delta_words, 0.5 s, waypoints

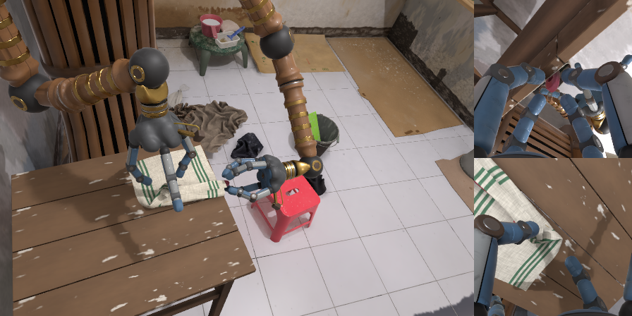R -88 701 487, 12 95 -29, -92 0 -38, 60, tips 0 -40 179, 144 0 160, 0 40 179, -144 0 159. L 99 813 561, -95 0 -32, 32 0 -95, 39, tips 0 30 178, 29 0 179, 0 -29 179, -29 0 179. Camera 1540, 11 77 62, 99 -15 0

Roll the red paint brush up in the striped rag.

R right 0 open 1t500499500i503500497m500501500r497500498 L left 10 near 3 close 1t500498501i499500500m500501500r501500500
